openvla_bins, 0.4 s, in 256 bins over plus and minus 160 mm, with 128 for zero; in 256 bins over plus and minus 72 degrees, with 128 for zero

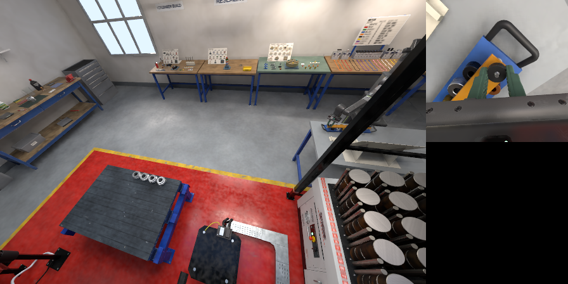R 1308 -193 1592, 11 63 77, -59 -57 56, 28. Base. Camera 1317, -11 -63 -77

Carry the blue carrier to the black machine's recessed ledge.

128 127 127 128 127 127 99 128 128 128
